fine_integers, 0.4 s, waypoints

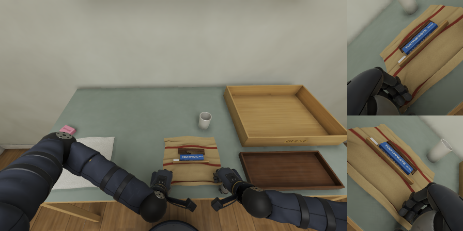R 318 -188 23, 0 1 -100, 98 20 0, 20, tips 15 29 125, 21 64 125, 4 65 125, -13 65 121, -28 67 109. L 311 26 24, 1 0 -100, -99 12 -1, 20, tips 15 -29 124, 21 -64 125, 4 -64 125, -12 -65 121, -27 -67 109. Base. Head 0 49. Camera 128 0 673, 66 0 -75, 0 -100 0
31782,-18794,2287,-19902,-24292,-111,2038,1533,2912,12455,2092,6442,12528,391,6456,12532,-1277,6505,12148,-2755,6661,10932,31110,2575,2394,-20833,23482,-102,1987,1535,-2940,12387,2112,-6415,12528,371,-6439,12523,-1239,-6490,12144,-2715,-6706,10946,0,0,0,-6,8500

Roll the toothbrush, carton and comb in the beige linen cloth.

33095,-18615,5386,-19876,-24280,-30,2676,1533,2611,12455,2092,6742,12528,391,6756,12532,-1277,6805,12148,-2755,7061,10932,32488,2608,5509,-20840,23482,-77,2673,1534,-2512,12388,2112,-6842,12528,371,-6739,12523,-1238,-6790,12144,-2715,-7006,10945,-1,0,5,-2,8499
